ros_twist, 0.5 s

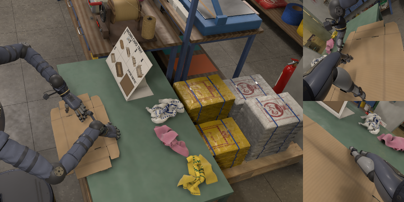R 609 -82 851, -14 18 -97, 97 24 -10, 0, tips 65 96 80, 23 81 105, 4 84 111, -13 78 106, -32 68 91. L 470 66 913, 7 -7 -99, -58 81 -10, 96, tips 15 12 123, 21 -106 124, 4 -106 126, -13 -107 122, -28 -104 102. Base. Camera 313 -1116 2270, 33 62 -72, 93 -36 11

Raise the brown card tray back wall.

right_twist: {linear: {x: 0.000, y: 0.000, z: 0.000}, angular: {x: 0.00, y: 0.00, z: 0.00}}
right_gripper: {position: 0.000}
right_thumb: {thumb_x: 0.000, thumb_y: 0.000, thumb_z: 0.000}
right_index: {index_x: 0.000, index_y: 0.000, index_z: 0.000}
right_middle: {middle_x: 0.000, middle_y: 0.000, middle_z: 0.000}
right_ring: {ring_x: 0.000, ring_y: 0.000, ring_z: 0.000}
right_little: {little_x: 0.000, little_y: 0.000, little_z: 0.000}
left_twist: {linear: {x: 0.050, y: -0.008, z: -0.046}, angular: {x: 0.12, y: 0.09, z: -0.94}}
left_gripper: {position: 0.096}
left_thumb: {thumb_x: 0.000, thumb_y: 0.000, thumb_z: 0.000}
left_index: {index_x: 0.000, index_y: 0.000, index_z: 0.000}
left_middle: {middle_x: 0.000, middle_y: 0.000, middle_z: 0.000}
left_ring: {ring_x: 0.000, ring_y: 0.000, ring_z: 0.000}
left_little: {little_x: 0.000, little_y: 0.000, little_z: 0.000}
cmd_vel: {linear: {x: 0.000, y: 0.000}, angular: {z: 0.000}}
